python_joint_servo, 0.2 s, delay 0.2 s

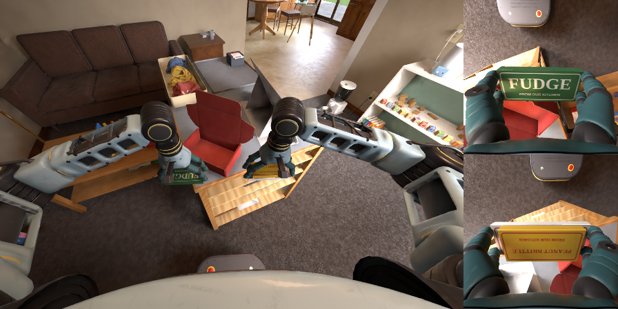R joints 69 46 -71 122 79 -100 -18, 389 -139 976, 0 0 -100, 0 100 0, 112, tips 19 -76 125, 19 75 125, -19 75 126, -19 -76 125. L joints 66 46 -67 122 78 -103 -18, 389 139 976, 0 0 -100, 0 100 0, 112, tips 18 68 130, 19 -70 129, -19 -70 129, -19 67 130. Torso joints 721. Base. Head -3 53. Camera 127 -5 1417, 60 -3 -80, -5 -100 0
right.servo_j([1.203, 0.809, -1.236, 2.127, 1.387, -1.750, -0.311])
right.gripper.move(0.112)
right.move_thumb(0.019, -0.076, 0.125)
right.move_index(0.019, 0.075, 0.125)
right.move_middle(-0.019, 0.075, 0.126)
right.move_ring(-0.019, -0.076, 0.125)
left.servo_j([1.146, 0.796, -1.178, 2.127, 1.359, -1.790, -0.318])
left.gripper.move(0.112)
left.move_thumb(0.018, 0.068, 0.130)
left.move_index(0.019, -0.070, 0.129)
left.move_middle(-0.019, -0.070, 0.129)
left.move_ring(-0.019, 0.067, 0.130)
torso.move(0.721)
base.move(0.000, 0.000, 0.000)
head.move(-0.051, 0.919)

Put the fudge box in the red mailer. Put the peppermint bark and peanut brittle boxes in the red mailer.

right.servo_j([1.203, 0.808, -1.235, 2.126, 1.388, -1.751, -0.312])
right.move_thumb(0.019, -0.065, 0.129)
right.move_index(0.019, 0.055, 0.132)
right.move_middle(-0.019, 0.056, 0.133)
right.move_ring(-0.019, -0.053, 0.133)
left.servo_j([1.147, 0.795, -1.178, 2.126, 1.359, -1.791, -0.319])
left.gripper.move(0.106)
left.move_thumb(0.018, 0.053, 0.135)
left.move_index(0.019, -0.049, 0.135)
left.move_middle(-0.019, -0.044, 0.136)
left.move_ring(-0.019, 0.049, 0.135)
base.move(0.032, 0.106, -0.168)
